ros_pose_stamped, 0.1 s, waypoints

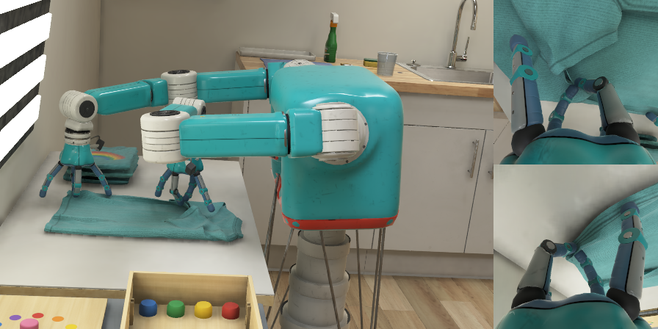R 602 -77 766, 1 3 -100, -29 96 2, 0, tips 0 -7 120, 79 0 120, 0 6 119, -76 0 121. L 341 -36 779, 0 0 -100, 57 82 0, 0, tips 0 7 121, 83 0 119, 0 -4 118, -75 0 122. Base. Camera 297 1572 1343, -6 -96 -28, -100 4 8
right_pose: {position: {x: 0.6020, y: -0.0771, z: 0.7658}, orientation: {x: -0.148, y: 0.989, z: 0.013, w: 0.008}}
right_gripper: {position: 0.0000}
right_thumb: {thumb_x: 0.0000, thumb_y: -0.0074, thumb_z: 0.1195}
right_index: {index_x: 0.0794, index_y: 0.0000, index_z: 0.1202}
right_middle: {middle_x: 0.0000, middle_y: 0.0058, middle_z: 0.1188}
right_ring: {ring_x: -0.0757, ring_y: 0.0000, ring_z: 0.1214}
left_pose: {position: {x: 0.3414, y: -0.0363, z: 0.7789}, orientation: {x: 0.301, y: 0.954, z: 0.000, w: 0.001}}
left_gripper: {position: 0.0000}
left_thumb: {thumb_x: 0.0000, thumb_y: 0.0067, thumb_z: 0.1212}
left_index: {index_x: 0.0829, index_y: 0.0000, index_z: 0.1189}
left_middle: {middle_x: 0.0000, middle_y: -0.0037, middle_z: 0.1182}
left_ring: {ring_x: -0.0751, ring_y: 0.0000, ring_z: 0.1219}
base: {forward: 0.0000, left: 0.0000, turn_left: 0.000}

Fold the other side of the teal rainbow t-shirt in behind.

right_pose: {position: {x: 0.6023, y: -0.0699, z: 0.7744}, orientation: {x: -0.148, y: 0.989, z: 0.019, w: 0.010}}
right_thumb: {thumb_x: 0.0000, thumb_y: 0.0136, thumb_z: 0.1026}
right_index: {index_x: 0.0752, index_y: 0.0000, index_z: 0.1222}
right_middle: {middle_x: 0.0000, middle_y: -0.0223, middle_z: 0.0933}
right_ring: {ring_x: -0.0758, ring_y: 0.0000, ring_z: 0.1213}
left_pose: {position: {x: 0.3415, y: -0.0258, z: 0.7908}, orientation: {x: 0.306, y: 0.952, z: 0.000, w: 0.000}}
left_thumb: {thumb_x: 0.0000, thumb_y: -0.0168, thumb_z: 0.1026}
left_index: {index_x: 0.0851, index_y: 0.0000, index_z: 0.1170}
left_middle: {middle_x: 0.0000, middle_y: 0.0247, middle_z: 0.0920}
left_ring: {ring_x: -0.0754, ring_y: 0.0000, ring_z: 0.1219}
base: {forward: 0.0003, left: 0.0000, turn_left: 0.000}
